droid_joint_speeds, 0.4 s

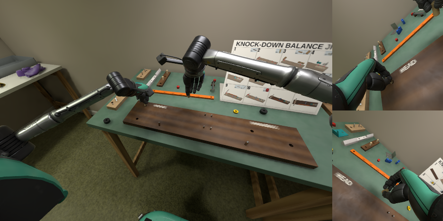R joints 99 10 -86 80 -124 78 -113, 586 80 126, 0 0 -100, 100 9 0, 5, tips 15 37 125, 21 56 126, 3 58 125, -12 51 122, -27 53 109. L joints 40 62 -34 116 39 -68 40, 550 284 51, 13 6 -99, -99 2 -13, 0, tips 14 -47 122, 20 -51 124, 2 -62 128, -12 -49 122, -27 -51 109. Torso joints 227. Base. Head 18 36. Camera 145 25 432, 68 25 -69, 31 -95 -5

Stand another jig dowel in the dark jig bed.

[0.00, 0.00, 0.00, 0.00, 0.00, 0.00, 0.00, 0.97, 0.000, 0.000, 0.000, 0.000, 0.000, 0.000, 0.000, 0.000, 0.000, 0.000, 0.000, 0.000, 0.000, 0.000, 0.000, -0.02, 0.00, 0.00, 0.00, -0.02, 0.02, 0.01, 1.00, 0.000, 0.000, 0.000, 0.000, 0.000, 0.000, 0.000, 0.000, 0.000, 0.000, 0.000, 0.000, 0.000, 0.000, 0.000, 0.000, 0.000, 0.000, 0.000, 0.00, 0.00]
